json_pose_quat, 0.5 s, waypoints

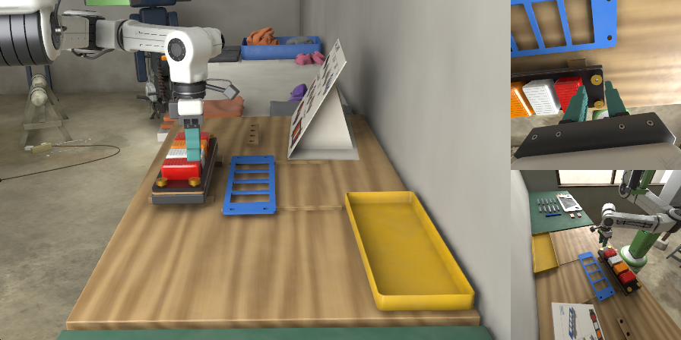R 554 220 130, 0 -1 -100, 27 -96 1, 34. Base. Camera 937 -939 533, -20 92 -35, 98 20 -3
{"arm": {"position": [0.554, 0.220, 0.130], "rotation": [0.003, 0.991, 0.137, -0.001], "gripper": 0.034}, "base": [0.000, 0.000, 0.000]}

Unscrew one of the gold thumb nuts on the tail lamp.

{"arm": {"position": [0.552, 0.219, 0.077], "rotation": [0.002, 1.000, -0.001, 0.001]}}
